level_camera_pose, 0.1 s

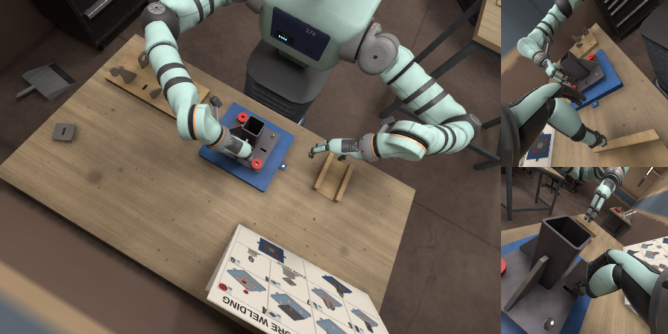R 48 611 238, 12 98 18, 90 -3 -43, 0, tips 12 33 104, 17 45 106, 3 46 105. L 287 572 223, 0 100 0, 99 0 -16, 70, tips 13 2 105, 18 -81 106, 3 -81 105. Base. Camera 690, 11 95 30, 99 -12 0
R512653309512598518590497457000t500500500i500500500m500500500 L572643306500600500599500484070t500500500i500500500m500500500 B500500500

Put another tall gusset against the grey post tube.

R512653310512598518590497457000t502522490i500482492m501492496
